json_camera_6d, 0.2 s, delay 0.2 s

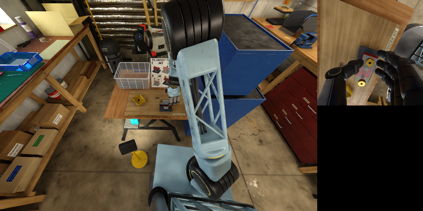R 114 -47 936, 0 57 82, 26 79 -55, 36, tips 0 -31 176, 30 26 178, 0 28 178, -30 27 178. Camera 871, 0 -57 -82
{"arm": {"position": [0.114, -0.047, 0.936], "rotation": [0.964, -0.217, 0.151, 0.264, 0.791, -0.552], "gripper": 0.036, "thumb": [0.000, -0.031, 0.176], "index": [0.030, 0.026, 0.178], "middle": [0.000, 0.028, 0.178], "ring": [-0.030, 0.027, 0.178]}}

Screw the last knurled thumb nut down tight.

{"arm": {"position": [0.114, -0.049, 0.933], "rotation": [0.939, -0.282, 0.196, 0.343, 0.770, -0.538], "gripper": 0.037, "thumb": [0.000, -0.031, 0.176], "index": [0.030, 0.028, 0.178], "middle": [0.000, 0.029, 0.178], "ring": [-0.030, 0.029, 0.178]}}
